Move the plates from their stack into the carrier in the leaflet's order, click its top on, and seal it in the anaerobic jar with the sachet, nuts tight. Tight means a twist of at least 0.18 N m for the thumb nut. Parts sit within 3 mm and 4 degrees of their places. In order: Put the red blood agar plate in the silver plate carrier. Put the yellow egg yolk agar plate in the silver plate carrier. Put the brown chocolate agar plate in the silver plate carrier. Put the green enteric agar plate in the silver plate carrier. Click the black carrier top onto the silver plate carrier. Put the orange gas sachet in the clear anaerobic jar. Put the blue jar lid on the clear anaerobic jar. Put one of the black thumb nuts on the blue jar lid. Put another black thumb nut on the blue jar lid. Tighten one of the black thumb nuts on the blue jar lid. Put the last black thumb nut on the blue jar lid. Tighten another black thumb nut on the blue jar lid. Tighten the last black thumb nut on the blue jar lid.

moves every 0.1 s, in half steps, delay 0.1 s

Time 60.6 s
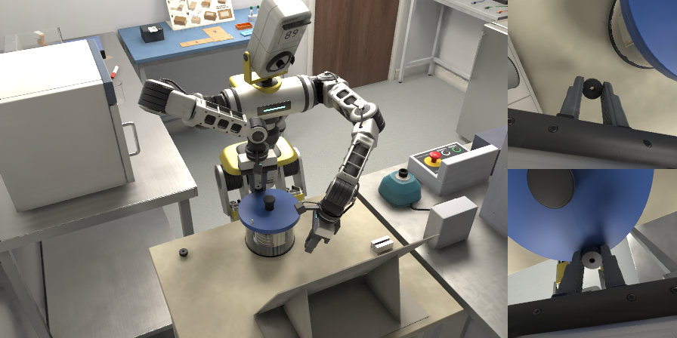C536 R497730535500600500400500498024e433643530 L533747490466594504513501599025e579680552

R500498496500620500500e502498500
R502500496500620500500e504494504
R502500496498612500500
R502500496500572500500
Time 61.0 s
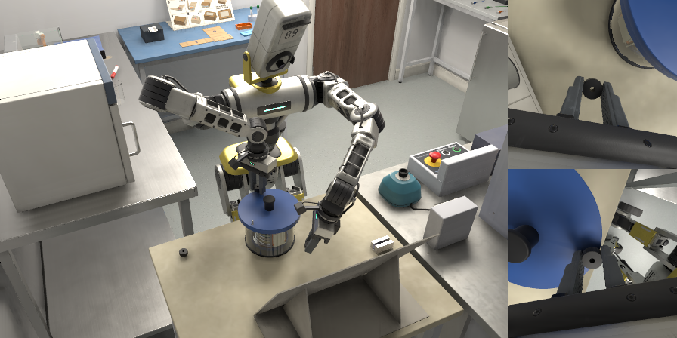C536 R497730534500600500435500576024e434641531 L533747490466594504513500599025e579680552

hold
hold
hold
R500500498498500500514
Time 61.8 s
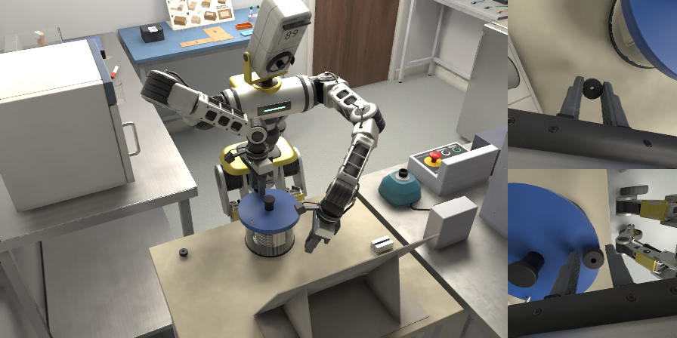C536 R497730534500600500453500588036e434640532 L533747489466594504513500599025e579680552

R500500500502424500500
R500500498500392500500
R500498498500382500500
R500498500500380500500e489526485
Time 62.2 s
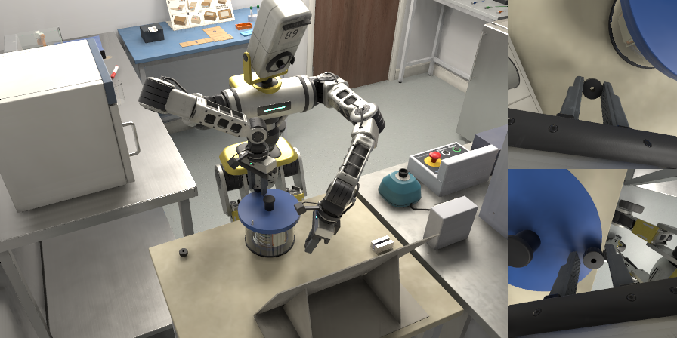C536 R497730534500600500412500548036e432646528 L533747489466594504513500599025e579680552

R500500500500380500500e491522487
R500502500500380500500e491526485
R500502500500380500500e491526485
R500500500500380500500e493524487
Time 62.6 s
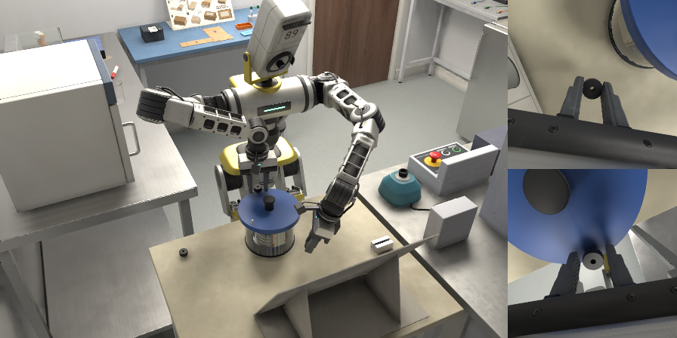C536 R498730534500600500408500462036e430651525 L533747489466594504513500599025e579679552

R500500500500380500500e493524489
R500500500500382500500e493524489
R500500500500382500500e495522489
R500500500500380500500e495520491
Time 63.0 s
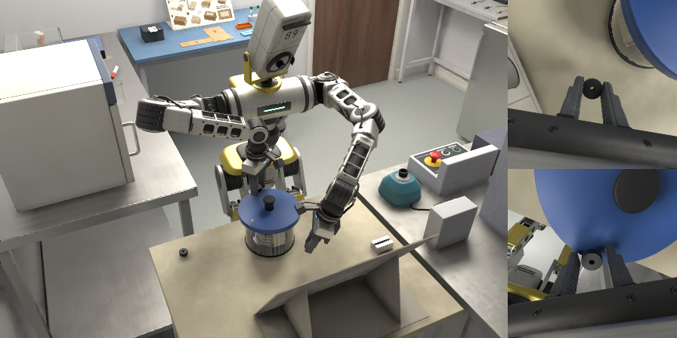C536 R498730534500600500471500404036e429656523 L533747489466594504513500599025e579679552

R500500502500380500500e497520492
R502500500500380500500e497520492
R500500500500380500500e497518492
R500500500500380500500e497518494
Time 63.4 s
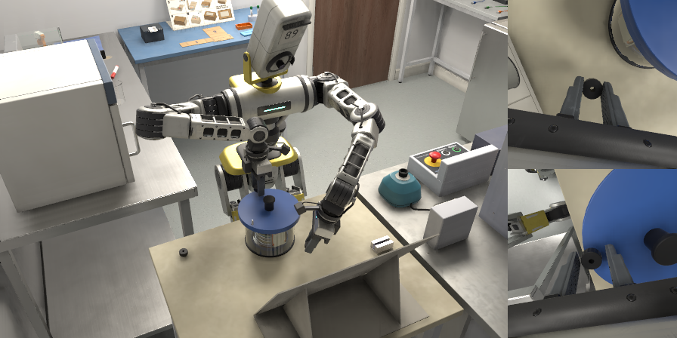C536 R498730534500600499557499418036e428661521 L533747489466594504513500599025e579679552

R500500500500380500500e499518494
R502500500500380500500e499518494
R500498500500380500500e499516494
R500498500500380502500e501516494
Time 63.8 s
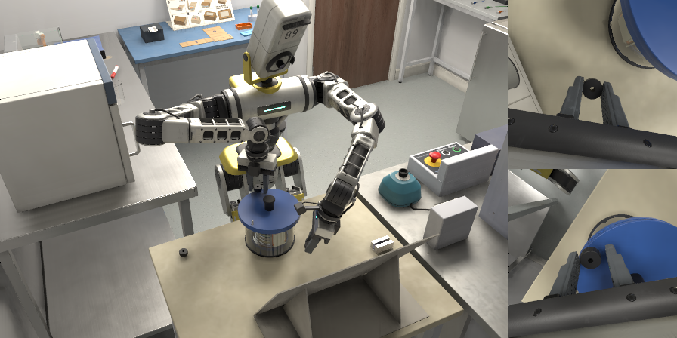C536 R498730534501600499600499493036e427664519 L533747489466594504513500599025e579679552

R500498500500380502500e501516494
R500500500500380500500e500516496
R500500500500380500500e498514496
R500502500500406500485
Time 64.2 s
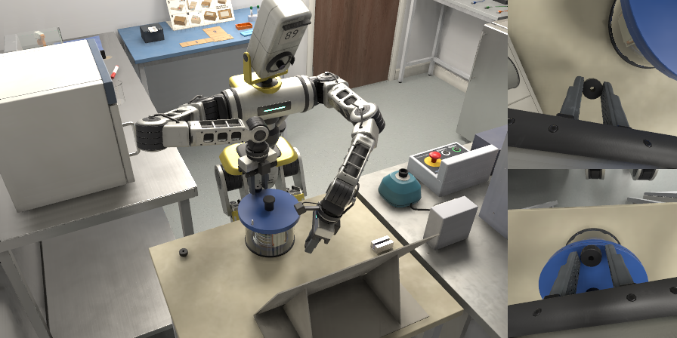C536 R497730534501600500568500573036e427668518 L533747489466594504513500599025e579679552

R502500498500454500500
hold
hold
R500500500500526500500
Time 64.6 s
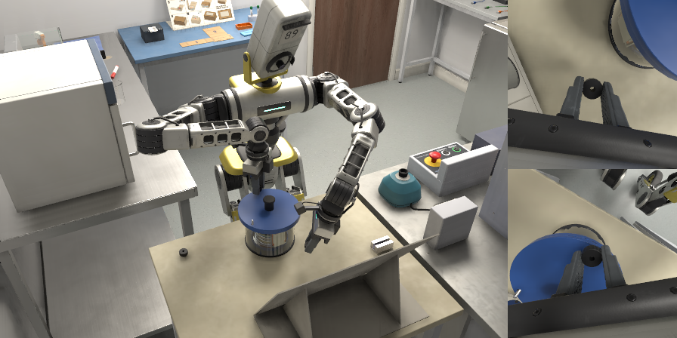C536 R498730534500600500542500591025e427669518 L533747490466594504513500599025e579680552

R500500500500570500494
R500500500500602500500e502484504
R500500500500612500500e501480506
R502500500500614500500e501482506
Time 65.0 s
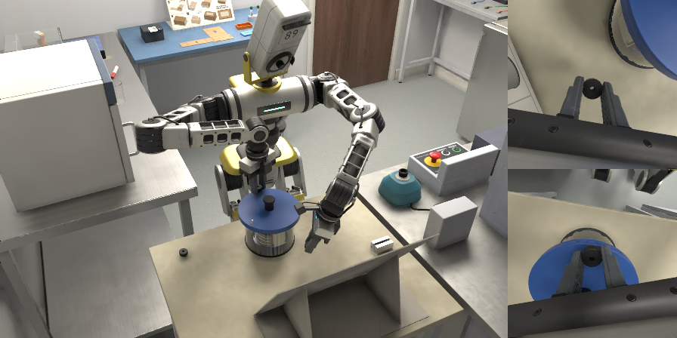C536 R497730534500600500583500555025e427666519 L533747489466594504513500599025e579680552

R502500500500614500500e504484504
R502500500500614500500e504482504
R504500502500614500500e504482504
R504500500500614500500e504484504
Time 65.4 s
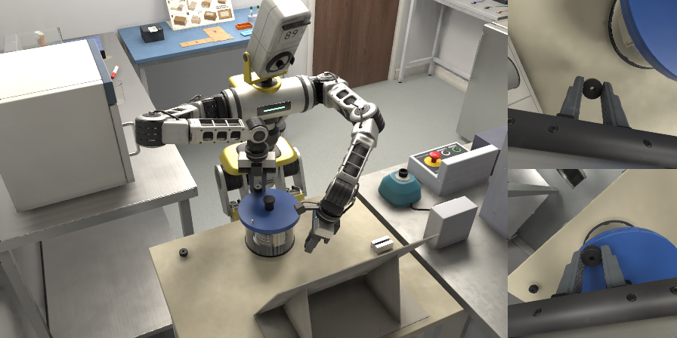C536 R497730534500600500597500474025e428663520 L533747489466594504513500599025e579680552

R504500500500614500500e503482506
R502500498500614500500e501482506
R502500498500614498500e501482506
R502500498498614500500e503480506
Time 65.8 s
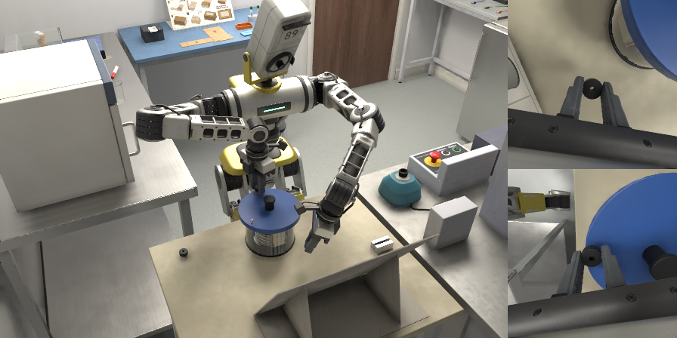C536 R497730535500600500545500411025e428659521 L533747490466594504513500599025e579679552

R504500496498614500500e505480509
R505500494498614500500e505480509
R505500494498614500500e505478509
R503500492498614500500e505478511
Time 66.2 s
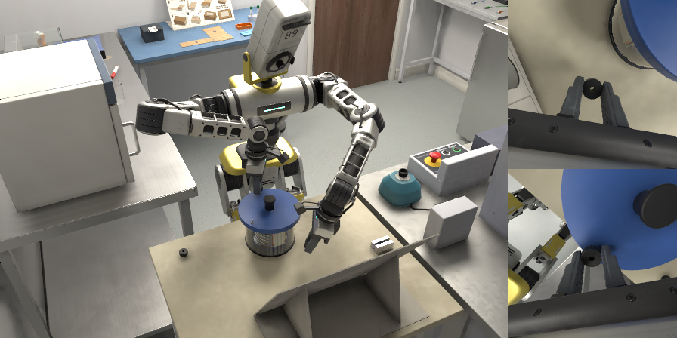C536 R497730535499600500463500407025e429655523 L533747490466594504513501599025e579680552

R503500492498614500500e505476511
R503502492498614500500e507474511
R503502492498614500500e509474513
R503502492498614500500
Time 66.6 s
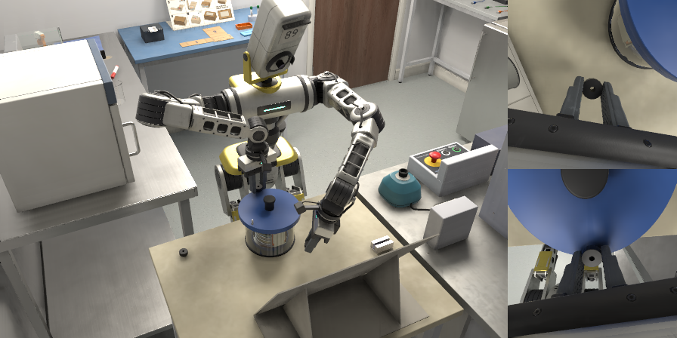C536 R497730535500600501406500466025e430650526 L533747490466594504513501599025e579679552

R503500492498614500500
R501500492498614500500
R500500496498614500500e514468519
R500500496498614502500e518464522
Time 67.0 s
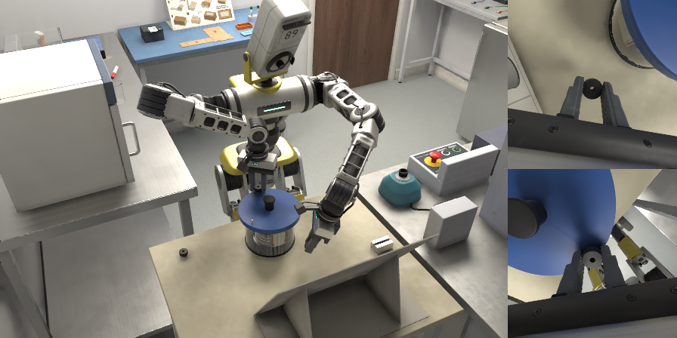C536 R497730534500600501412500548024e432644529 L533747490466594504513500599025e579679552

R500500496500614500500e520464522
R500500496500588500500e514474517
R500500496498544502500e509488509
Re504498504
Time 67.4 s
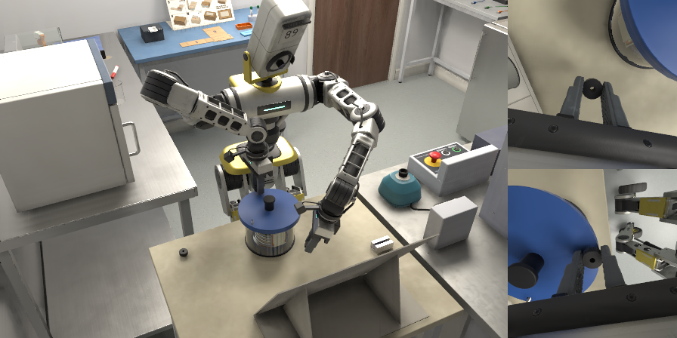C536 R497730534500600501464500593024e435639533 L533747490466594504513501599025e579680552

R502500496500502500500
hold
hold
R500500496500498500514
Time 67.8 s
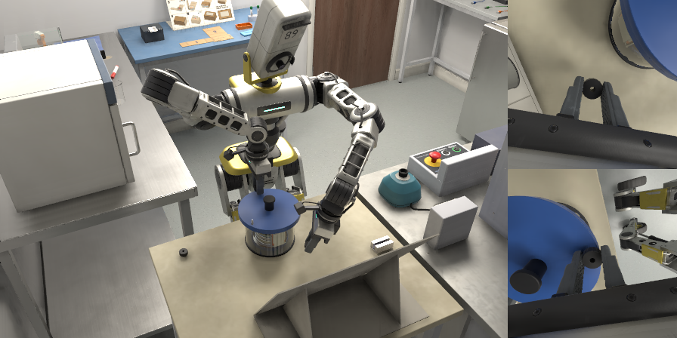C536 R497730534500600500467500594024e435639533 L533747490466594504513501599025e579680552

R500500496500498500512
hold
hold
R500500502500474500500
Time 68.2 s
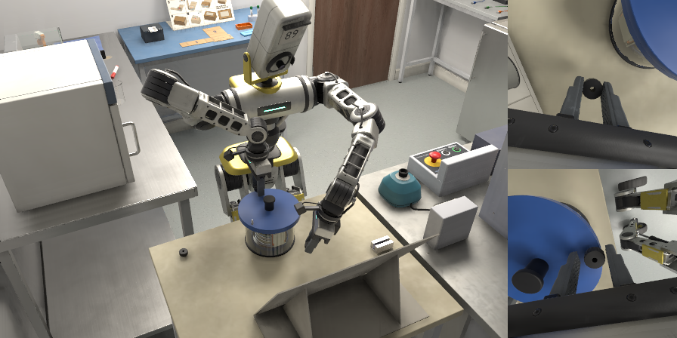C536 R497730534500600500466500594036e435639533 L533747489466594504513500599025e580680552

R500500500500426500500
R500500500500392500500
R500500500500382500500e488528481
R500500500500382500500e490526483
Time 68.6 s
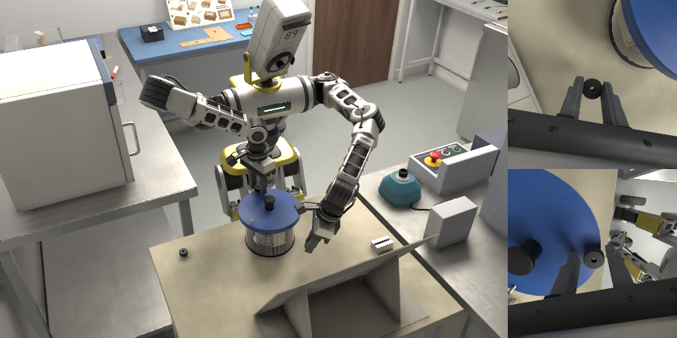C536 R498730534500600500420500560036e432645529 L533747489466594504513500599025e580680552

R500500500500382500500e490526483
R500500500500382500500e491528485
R500500500500382500500e491526485
R502500500500380500500e493526487
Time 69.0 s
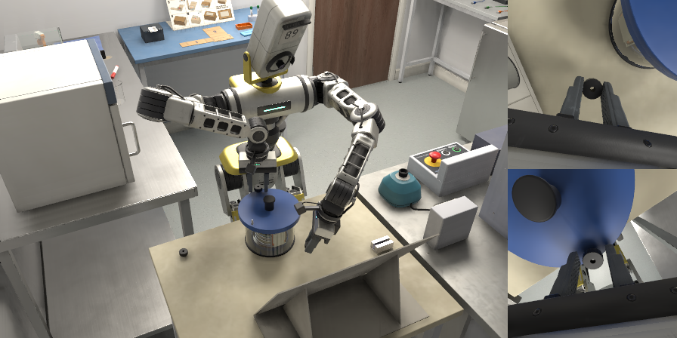C536 R498730534500600500403500477036e430651525 L533747489466594504513500599025e579680552

R500500500500380500500e493524487
R500500500500382500500e493524489
R500498500500382500500e493522489
R500500500500382500500e495522489
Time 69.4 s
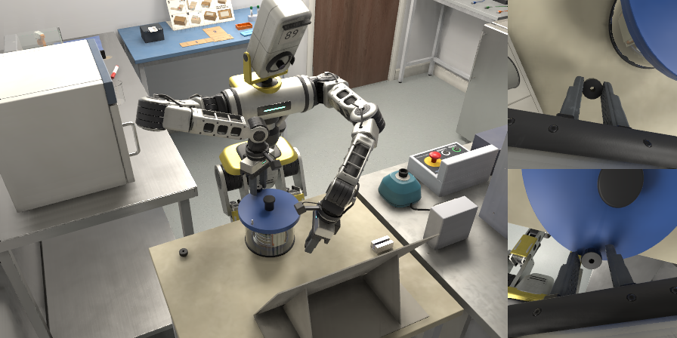C536 R498730534499600500456500410036e429656523 L533747489466594504513500599025e579680552

R500500498500382500500e495520491
R500502500500380500500e497520492
R500500500500380500500e497520492
R500500500500382500500e497518492
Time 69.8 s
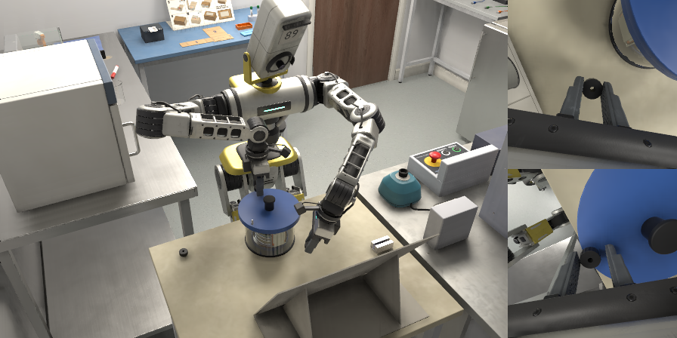C536 R498730534500600499542499409036e428660521 L533747489466594504513500599025e579679552

R500500500500382500500e499518494
R500500500500382500500e499518494
R500500500500382500500e499518494
R500502500500380500500e501518494
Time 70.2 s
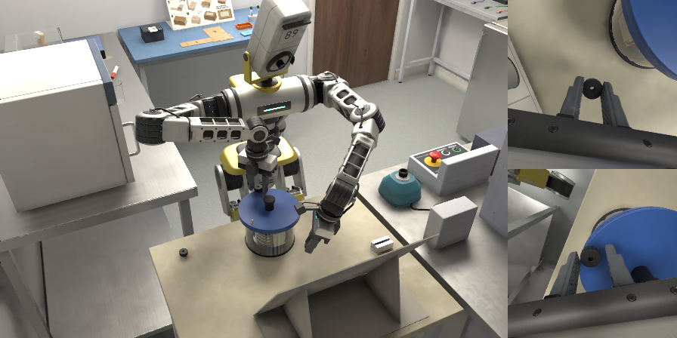C536 R497730534500600499597499474036e427664520 L533747489466594504513500599025e579679552

R500502502500380502500e501518494
R500500500500382502500e500516496
R500500500500382500500e500514496
R500500500500408500485
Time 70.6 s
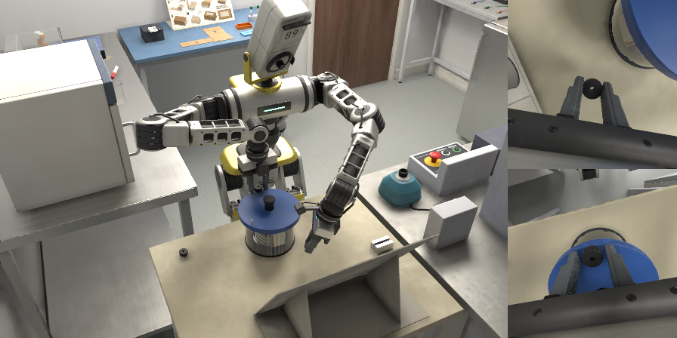C536 R497730534500600500581500558036e427667519 L533747489466594504513500599025e579680552

R500500500500454500500
hold
hold
R500500498500528500500
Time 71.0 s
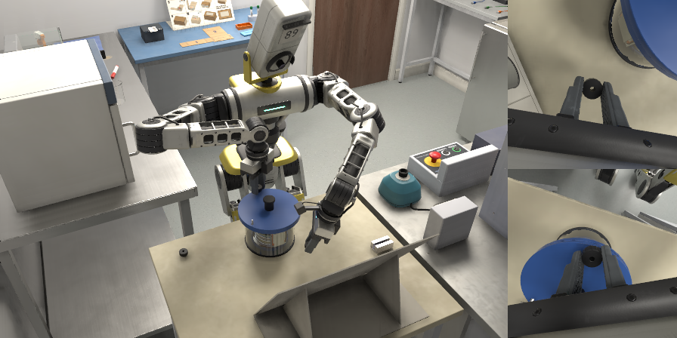C536 R497730534500600500559500581025e427668518 L533747490466594504513500599025e579679552

R500500498500574500494
R500500498500608500500e501484506
R500500498500618500500e501480506
R500500500500620500500e501482506
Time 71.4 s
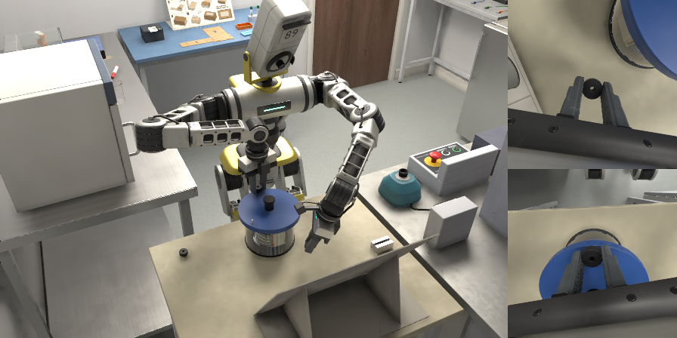C536 R497730534500600500593500536025e427666519 L533747490466594504513500599025e579680552

R502502500500620500500e501482506
R502502500500618500500e503482506
R502502500500618500500e502484504
R502500498500620498500e504482504
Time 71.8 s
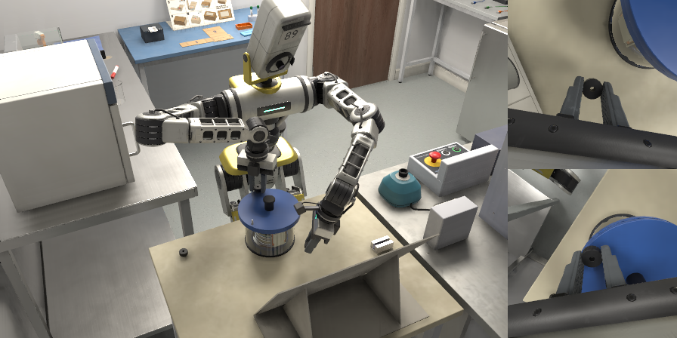C536 R497730534500600500587500451025e428662520 L533747490466594504513500599025e579680552

R504500498500620500500e503482506
R504502498500618500500e505480509
R504502498498618498500e503480508
R504502498498620500500e505480507
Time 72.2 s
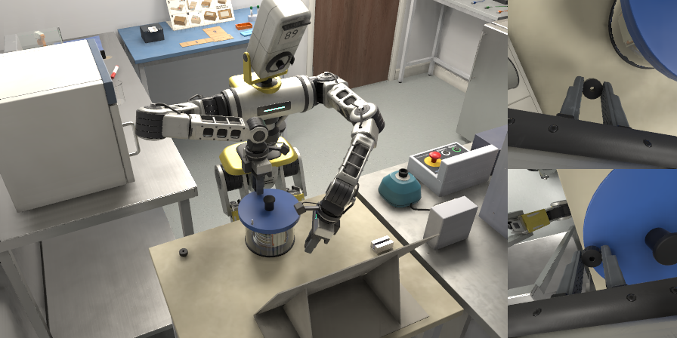C536 R497730535499600500517500401025e428658522 L533747490466594504513500599025e579679552

R504502496498620500500e505480509
R504502496498620500500e505478509
R505502494498620500500e507476509
R503502494498618500500e507474511
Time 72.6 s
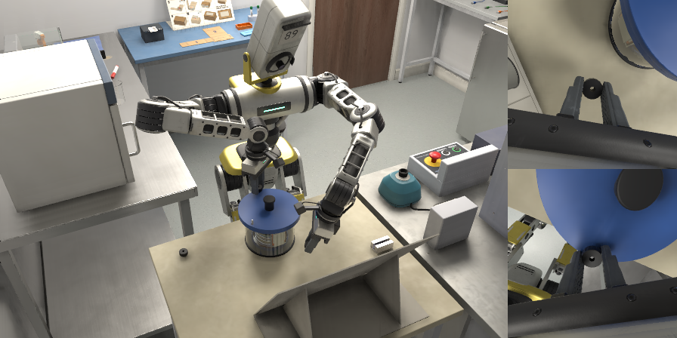C536 R497730535499600500434500425025e429653524 L533747490466594504513501599025e579679552

R503502494498618500500e507474513
R503502494498620500500e509474513
R503502494498620500500e511472513
R501502494498620500500e513470515
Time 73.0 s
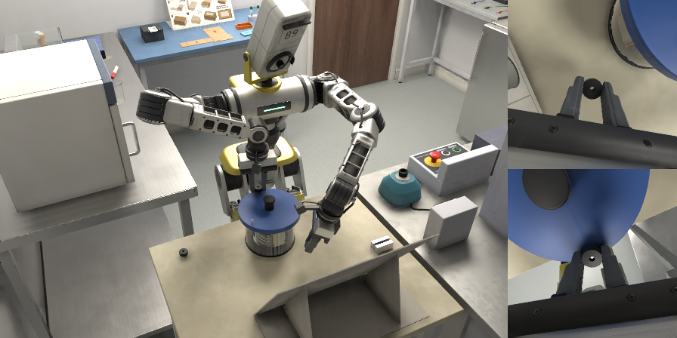C536 R498730535500600501400500503025e431648527 L533747490466594504513501599025e580679552

R501502494498620500500e514470517
R501502494498618502500e516470520
R501502494498618502500e518468520
R501502494500594500514e514474517
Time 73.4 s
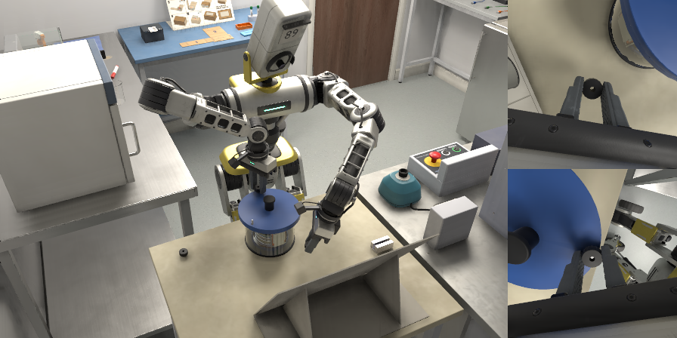C536 R498730535500600500439500579025e434642531 L533747490466594504513500599025e579680552

R499502494500546500511e509486509
R498502498e504496502
Re502498500
R500500502498474500500
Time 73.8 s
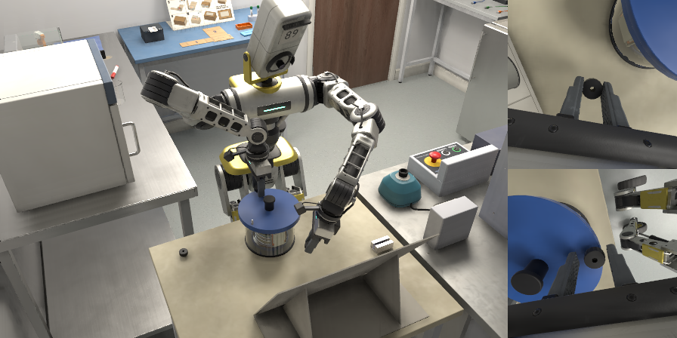C536 R498731534500600501467500594039e435640532 L533747489466594504513500599025e579679552

R500500500500426500507
R500500500500394500500
R500500498500384500500
R500500500500382500500
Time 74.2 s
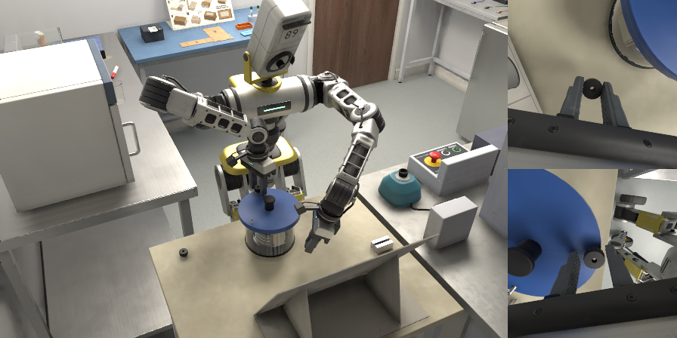C536 R498730534500600500421500561036e432645528 L533747489466594504513500599025e579679552

R500500500500380500500e491526485
R500500500500380500500e493522489
R500500502500382500500e493524489
R500500500500382500500e493526487
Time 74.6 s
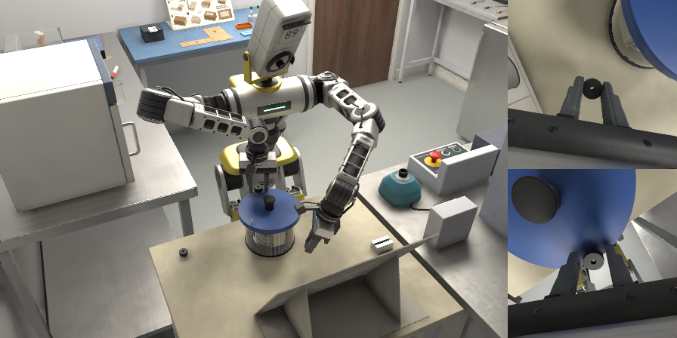C536 R498730534500600500403500477036e430651525 L533747489466594504513500599025e579680552

R500500500500382500500e493524487
R500502500500382500500e495524489
R500502502500380500500e495522489
R498500500500380500500e495520491
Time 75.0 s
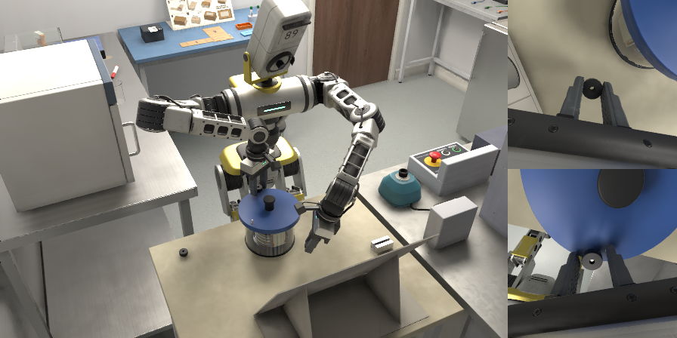C536 R498731534500600500455500411036e429656523 L533747489466594504513500599025e579680552

R498498500500382500500e495520491
R500500500500382500500e495520491
R500500500500382500500e497520492
R500500500500382500500e497518494
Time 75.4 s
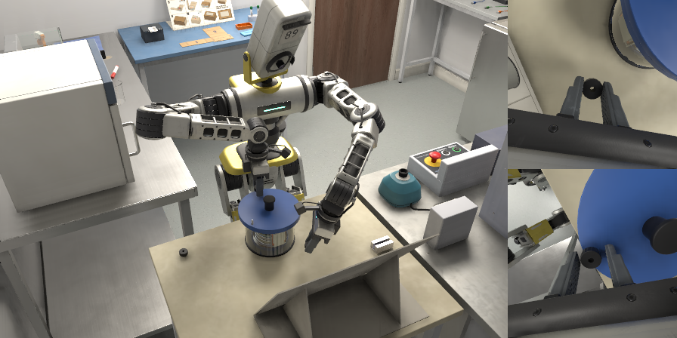C536 R498730534500600499541500409036e428660521 L533747489466594504513500599025e579679552

R500500500500380500500e497518494
R500500500500380500500e499518494
R500500500500382500500e499516494
R500500500500382500500e501516494
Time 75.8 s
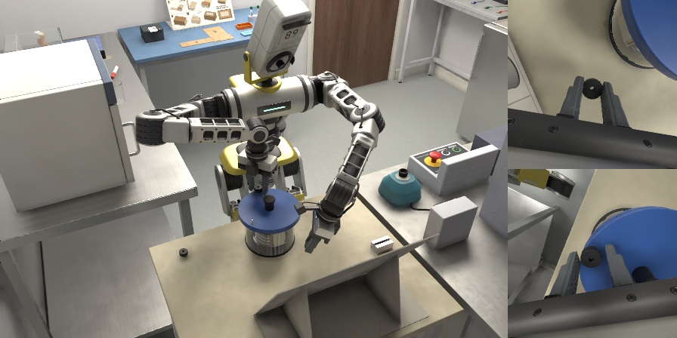C536 R497730534500600499596500474036e428664519 L533747489466594504513500599025e579679552

R502500500500382500500e501516494
R500500500500382500500e500516496
R500500498500380502500e500516496
R500500498500406502485e502512496
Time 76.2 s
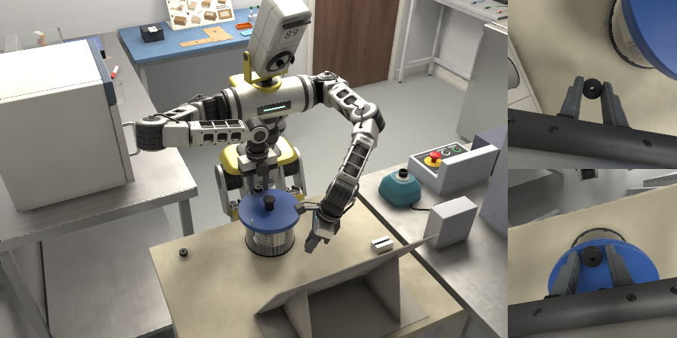C536 R497730534501600500582500558036e427668518 L533747489466594504513500599025e579680552

R500500500500454500500
hold
hold
hold
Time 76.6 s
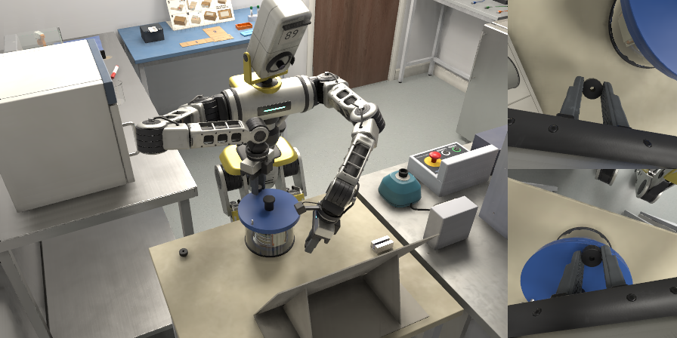C536 R497730534500600500560500580025e427669518 L533747489466594504513500599025e579680552

R500500500500502500495
hold
R500500500500500500500
hold
R500500500500526500500
R500500500500570500500
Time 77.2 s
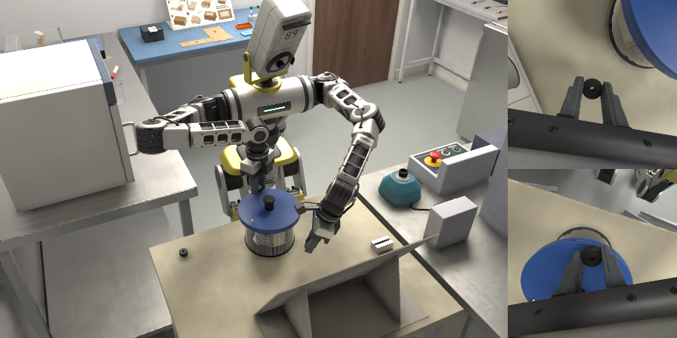C536 R497730534500600500562500579025e428668518 L533747489466594504513500599025e579680552

R500500500500602500500e502484504
R500500502500612500500e501480506
R502500502500614500500e502482504
R502500502500614500500e502484504
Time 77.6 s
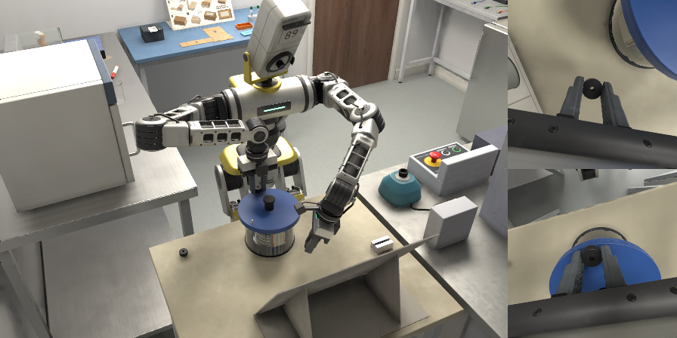C536 R497730534500600500599500517025e428665519 L533747489466594504513500599025e579680552

R502500502500614500500e502484504
R504500500500614498500e501484506
R504500500500614498500e503482506
R504500498500616500500e503482506
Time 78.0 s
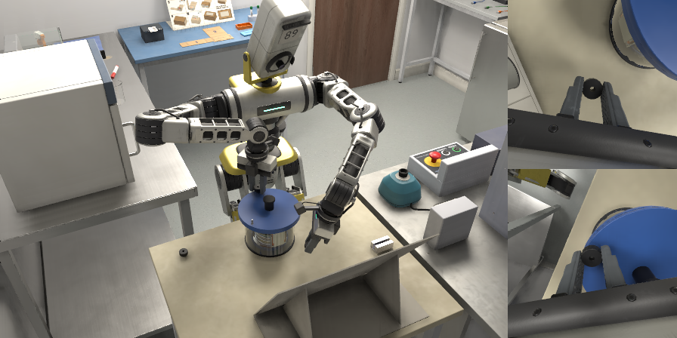C536 R497730534500600500578500437025e428662521 L533747490466594504513500599025e579679552

R504500498500616500500e505482507
R504500496498614500500e503482506
R504502496498614500500e503482506
R505502494498614498500e503480508
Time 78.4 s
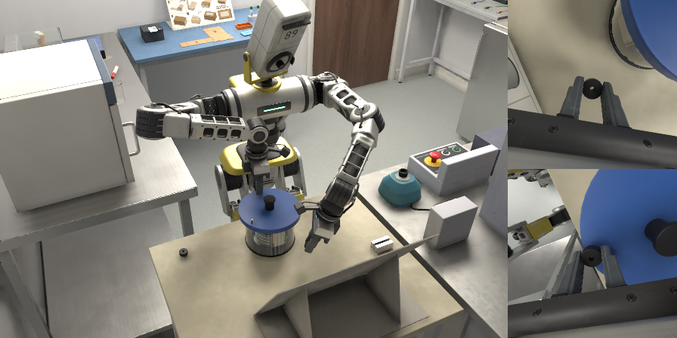C536 R497730535499600500504500400025e429658522 L533747490466594504513501599025e579680552

R505502492498616500500e505478509
R505502492498616500500e507478509
R503502490498614500500e505478509
R503502490498614500500e507478509
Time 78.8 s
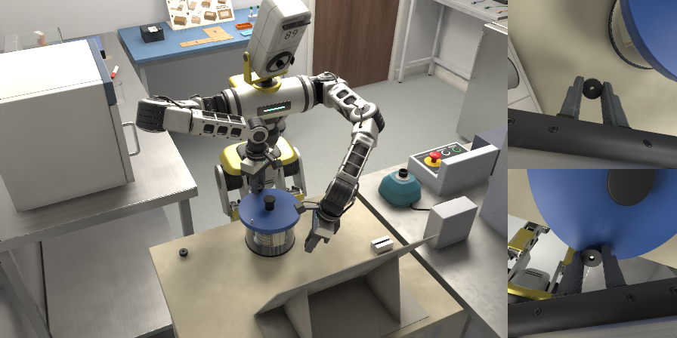C536 R498730535500600501427500431025e430653524 L533747490466594504513501599025e579679552

R501502492498616500500e509476511
R501502492498616502500e509476513
R501502492498614502500e511474513
R501502494498614502500e513472515
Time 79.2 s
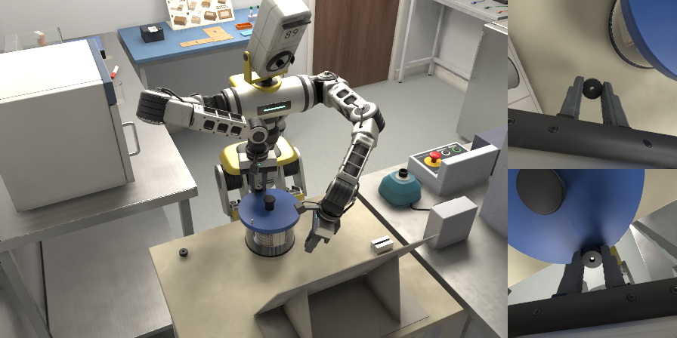C536 R498730535500600501400500509024e431648527 L533747490466594504513501599025e579680552

R499502494498614502500e512470517
R499502494498614502500
R499502494498590502515
R499502494498544500512
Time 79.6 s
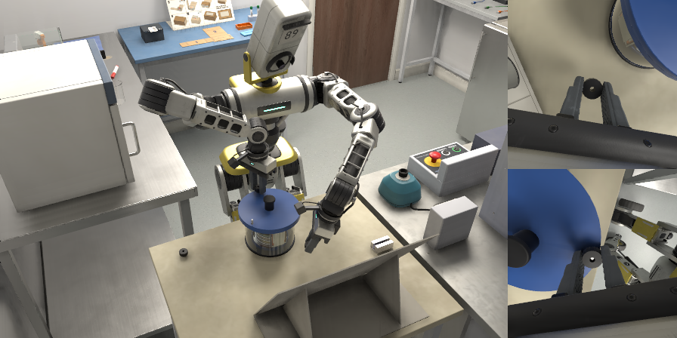C536 R498731535500600501439500580024e433643530 L533747490466594504513501599025e579680552

R498502496500512500500
R500500500
R500500502500472502500
R500500500500424502500
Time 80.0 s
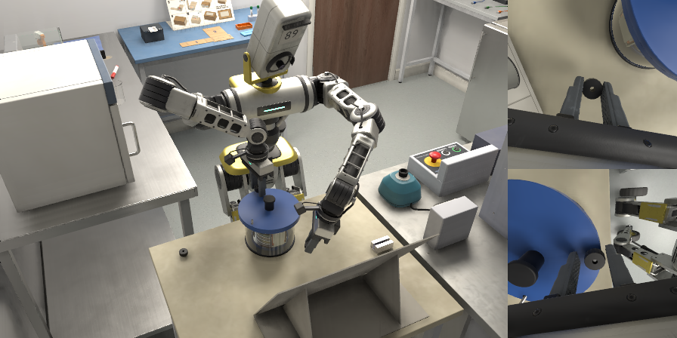C536 R497731534500600500447500585036e433643530 L533747489466594504513500599025e579680552

R500500500500392500500
R500500498500382498500e487526485
R500500500500380500500
R500500500500380500500
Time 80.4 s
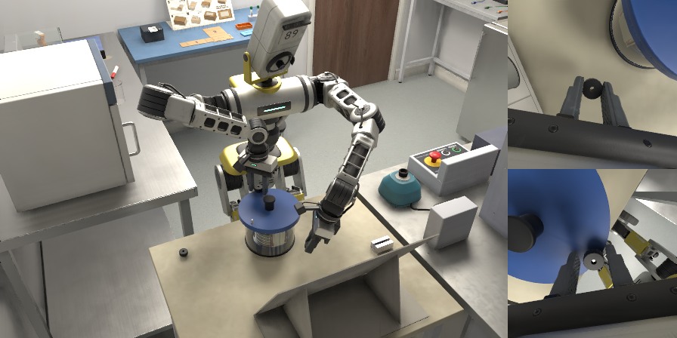C536 R497731534500600500403500523036e431649526 L533747489466594504513500599025e579679552

R500500500500380500500
R500500500500380500500e493522491
R500500502500380500500e495518491
R500500500500380500500e495520489
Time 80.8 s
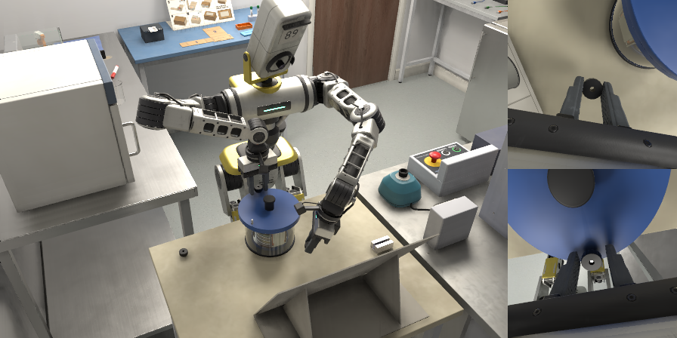C536 R498731534500600500421500439036e429654524 L533747489466594504513500599025e579680552

R500500500500380500500e495522489
R500502500500382500500e495522491
R500500500500382500500e495520491
R500500500500380500500e497520492
